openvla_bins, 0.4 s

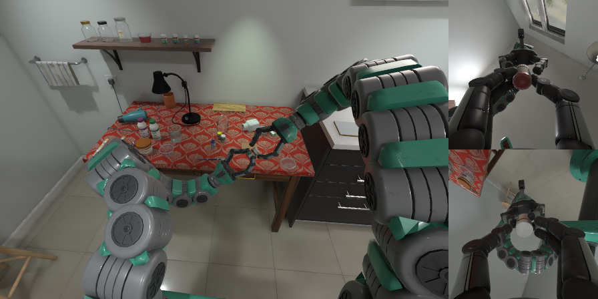R 120 -1 695, -76 58 28, 52 81 -28, 36, tips 0 -27 145, 12 26 146, -12 26 147. L 90 22 704, 76 -59 -28, -55 -81 21, 18, tips 0 18 144, 12 -17 146, -12 -16 146. Camera 738, 0 -74 -67

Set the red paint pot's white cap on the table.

128 128 128 128 128 128 41 128 135 128 128 122 128 128 121 128 128 128 128 128 128 128 6 128 128 128 128 128 128 128 128 128
